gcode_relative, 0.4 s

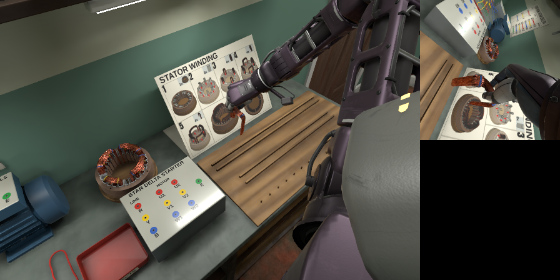R 351 -466 197, 31 -32 -90, 72 70 0, 0, tips 13 33 105, 14 49 105, 6 37 58, -8 34 52, -18 34 46. Base. Camera 161 58 674, 32 -59 -74, -90 -43 -4

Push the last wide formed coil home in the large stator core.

G91 G1 X37.3 Y49.7 Z0.1 A0.3 B-0.2 C11.3 S0.0
